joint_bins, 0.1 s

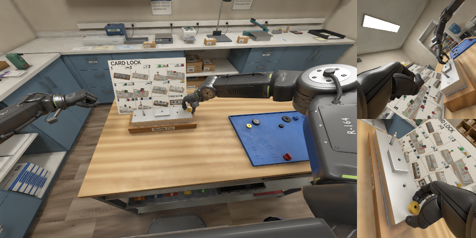R joints 101 33 -120 88 89 -33 19, 603 -102 93, -2 -3 -100, 78 63 -3, 36, tips 12 15 104, 20 64 105, 5 64 105, -8 34 55, -18 33 50. L joints 78 59 -92 56 -4 68 76, 597 321 171, 29 -62 -73, -24 69 -68, 0, tips 29 -54 85, 17 -35 54, 4 -34 54, -8 -32 49, -19 -32 46. Torso joints 784. Base. Head -5 48. Camera 133 -6 552, 66 -6 -75, -9 -100 0

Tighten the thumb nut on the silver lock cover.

116 124 146 110 151 105 71 115 128 128 128 128 128 128 128 128 128 128 128 128 128 128 128 128 128 128 128 128 128 128 0 128 128 128 128 128 128 128 128 128 128 128 128 128 128 128 128 128 128 128 128 128
